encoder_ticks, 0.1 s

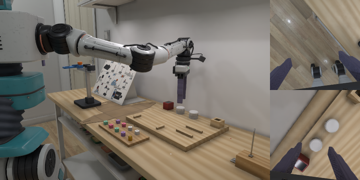R joints -50 67 69 69 70 -100 74, 181 -748 97, 0 0 -100, -89 45 0, 72. L joints 88 17 -64 79 83 -115 59, 508 92 246, 0 0 -100, 0 -100 0, 128. Torso joints 317. Base. Camera -729 -469 359, 97 -5 -23, -6 -100 -1
1481,2812,2835,2836,2846,907,2893,72,3051,2245,1325,2942,2988,739,2722,128,317,0,0,2048

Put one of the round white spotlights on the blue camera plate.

1491,2806,2818,2838,2844,915,2894,60,3061,2241,1329,2934,2993,732,2721,128,309,0,0,2048
